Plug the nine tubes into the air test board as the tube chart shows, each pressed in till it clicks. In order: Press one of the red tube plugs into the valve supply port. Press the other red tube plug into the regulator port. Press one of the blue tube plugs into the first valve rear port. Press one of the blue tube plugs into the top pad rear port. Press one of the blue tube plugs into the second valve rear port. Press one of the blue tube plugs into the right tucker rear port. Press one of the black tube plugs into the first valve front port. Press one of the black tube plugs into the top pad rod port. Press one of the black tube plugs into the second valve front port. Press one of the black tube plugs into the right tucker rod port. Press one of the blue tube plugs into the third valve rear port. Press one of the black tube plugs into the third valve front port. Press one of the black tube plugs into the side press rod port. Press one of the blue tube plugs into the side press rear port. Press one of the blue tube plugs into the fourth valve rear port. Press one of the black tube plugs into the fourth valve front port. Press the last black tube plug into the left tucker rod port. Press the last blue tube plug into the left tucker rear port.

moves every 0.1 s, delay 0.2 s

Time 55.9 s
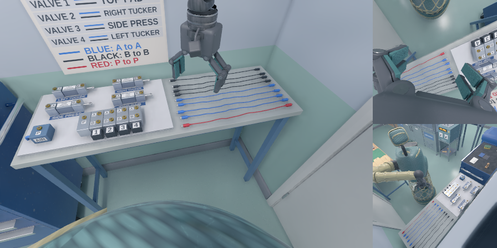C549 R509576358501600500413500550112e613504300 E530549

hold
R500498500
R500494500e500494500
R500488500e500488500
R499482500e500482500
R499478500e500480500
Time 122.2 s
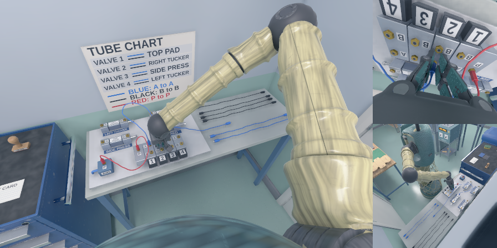C547 R468673384486592537406500466014e569545382 E482547

hold
hold
R500504500
R500501500498500499514
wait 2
R500499499
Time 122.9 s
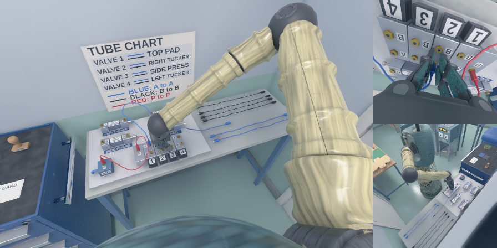C547 R468672383487592536406500466014e569545381 E482547

R501497498
R502487493e508494498
R505475487
R512464483498499497500
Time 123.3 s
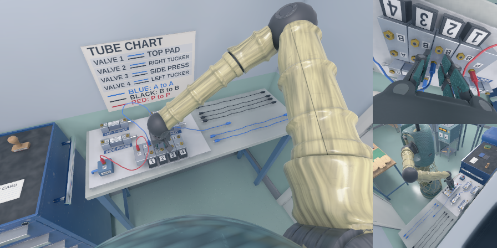C547 R469672383487593535406500466028e569545381 E482547

R519460483495497493500
R526469492490495487500e511465485
R532483502485493481500e506475489
R534491509483493479500e500484493
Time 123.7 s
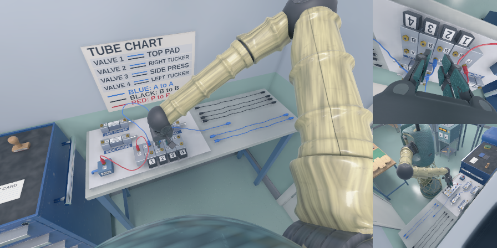C547 R475657376492595531407505463028e576530376 E482547

R533492510483493479500e496491497
R532491508483492478500e492496500
R533491508483492478500e488499502
R533492509483492478500e485502504
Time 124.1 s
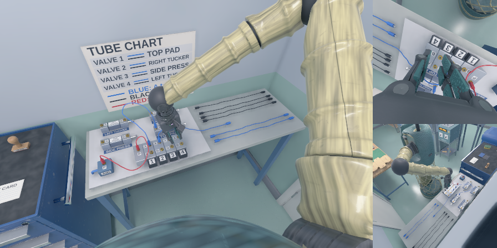C547 R490653380519598508416521450028e576526373 E482547

R534493511483492478500e483503505
R536496515484489478500e481506506
R538501520485486479500e479510507
R540509527486483480500e479513508
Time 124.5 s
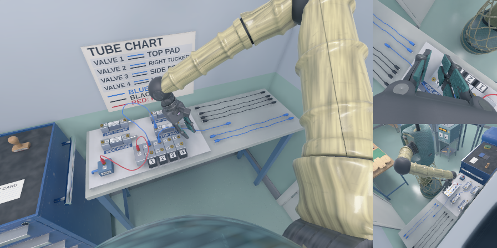C547 R503650383545589492429530436028e572526374 E482547

R541515533487479481500e479515508
R540521538488475483500e481516508
R539524541489474485500e483518508
R539526541489473486500e485519508
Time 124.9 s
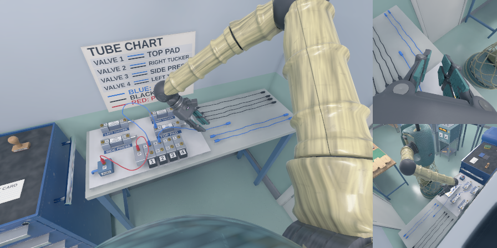C547 R522654396573568491462530413028e563533378 E482547

R538526541490472487500e487516506
R536526540490473488500e489515505
R533524537491475488500e491515505
R529520531493479490500e494512504
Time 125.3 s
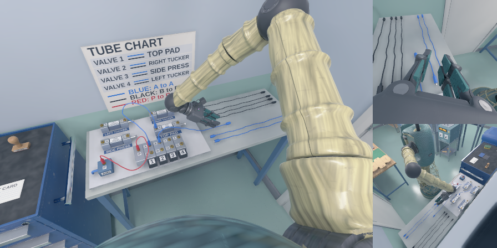C547 R536664412584553509498520402028e559539380 E482547

R523516526494483493500e496510503
R517512519495487495500e498507502
R512508514497490496500e498504501
R508506510498493497500e498504501
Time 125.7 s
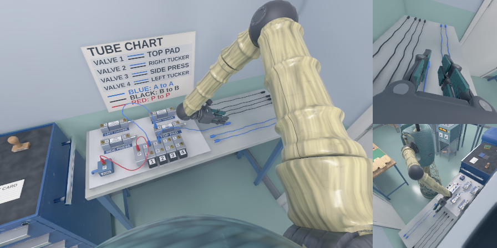C547 R549672426585544529530505405028e557544382 E482547

R505504506499495498500
hold
hold
R500500500
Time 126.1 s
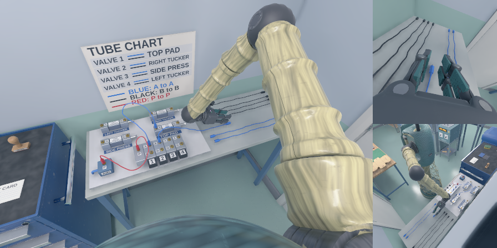C547 R553675430584541537540500408028e556546383 E482547

hold
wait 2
R505509501500501500500
R510518502500502500500
R511521502e502519504
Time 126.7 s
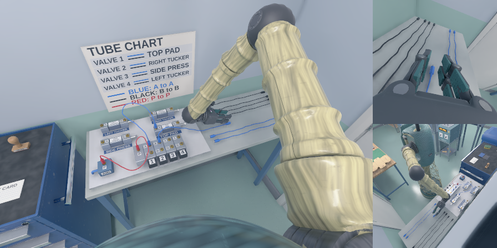C547 R553676430583541537541500409028e556546383 E482547

R508517502500501500500e503516503
R504514500e502512502
R502510500
R500506500
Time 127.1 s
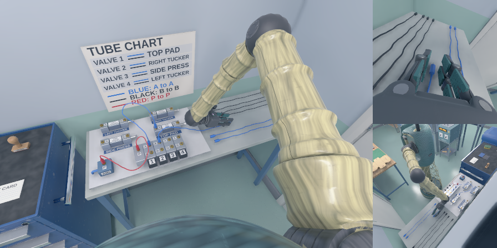C547 R557684431584540535538500408028e557552384 E482547

hold
R500503500500500500490
R500503500500500500490
R500503500499500501475
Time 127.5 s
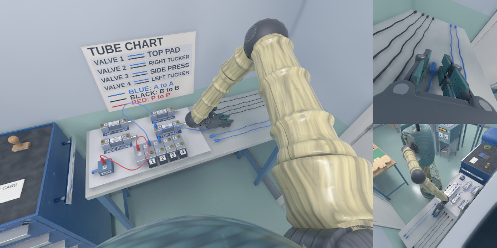C547 R558686432585540535538500408028e556555385 E482547

hold
hold
hold
hold
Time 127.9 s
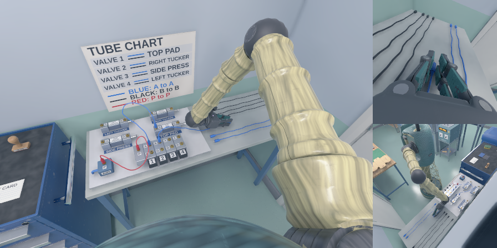C547 R558686432585540535538500408014e556555385 E482547

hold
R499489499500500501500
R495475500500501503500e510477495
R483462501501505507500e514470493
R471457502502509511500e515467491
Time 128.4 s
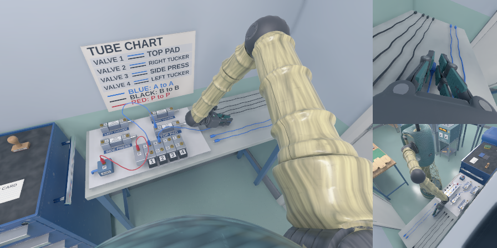C547 R557683431584541535538501408014e556553384 E482547

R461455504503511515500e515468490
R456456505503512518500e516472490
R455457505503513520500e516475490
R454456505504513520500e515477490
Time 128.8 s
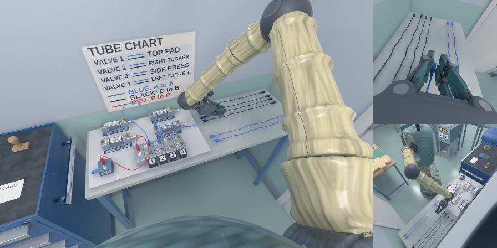C547 R542662433577558525523511403015e565537379 E482547

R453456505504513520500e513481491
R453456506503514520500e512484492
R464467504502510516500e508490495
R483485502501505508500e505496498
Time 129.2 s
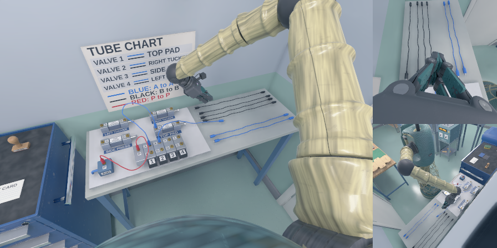C547 R522643436561578515498520402000e570528376 E482547

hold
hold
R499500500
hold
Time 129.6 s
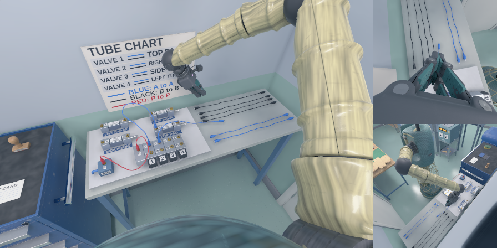C547 R517640436556582513493520402000e571527375 E482547

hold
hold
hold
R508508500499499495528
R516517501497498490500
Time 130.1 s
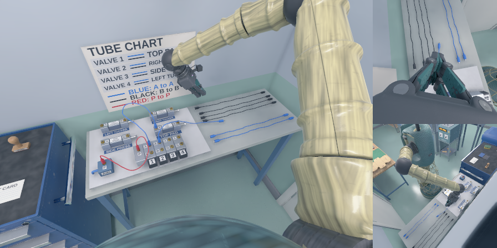C547 R517640436556582513493520402000e571527375 E482547

R522527502495497485500e480517509
R526533503494496482500e476523511
R531538503493495480500e472527512
R532538503493495479500e469533513
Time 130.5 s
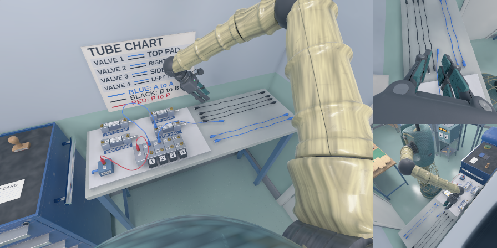C547 R525648437568572511499516401028e563534379 E482547

R530536503494495480500e472533511
R525532503495495483500e476532509
R518526501496497487500e481527506
R513522500497498491500e486524505
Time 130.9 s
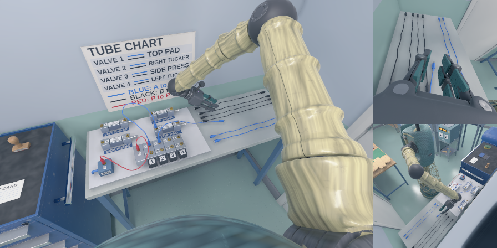C547 R538665438586551510509505401028e552547383 E482547

R507518500499499495500e491517503
R502514500500499498500e495512502
R500510499
R499506500
